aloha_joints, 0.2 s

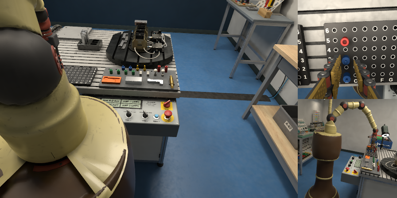R joints -14 40 29 74 0 37 27, 671 158 972, 0 0 -100, -23 -97 0, 28. Torso joints 410. Base. Camera -250 -154 1505, 72 -18 -67, -21 -98 4
[-0.240, 0.690, 0.511, 1.284, 0.001, 0.648, 0.468, 0.21, 0.410, 0.000, 0.000, 0.000]

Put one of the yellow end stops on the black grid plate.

[-0.185, 0.651, 0.515, 1.315, 0.003, 0.655, 0.413, 0.21, 0.410, 0.000, 0.000, 0.000]
